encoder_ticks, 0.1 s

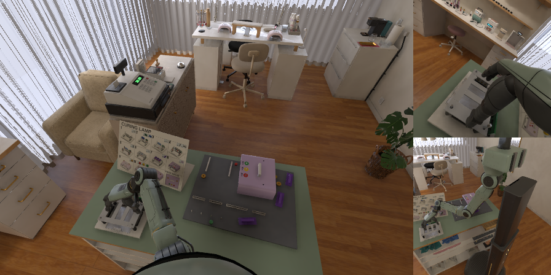R joints -17 20 70 39 -75 -60, 569 297 105, -11 11 -99, 28 96 7, 115, tips 20 -12 148, 30 125 149, 8 124 150, -13 48 79. Torso joints 838. Base. Camera 110 -13 990, 69 -11 -72, -16 -99 0
1858,2281,2845,2494,1199,1367,115,20,-12,148,30,125,149,8,124,150,-13,48,79,838,0,0,2048

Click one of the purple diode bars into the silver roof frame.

1858,2281,2844,2494,1199,1367,115,19,-8,149,31,124,150,8,124,150,-13,48,79,838,0,0,2048
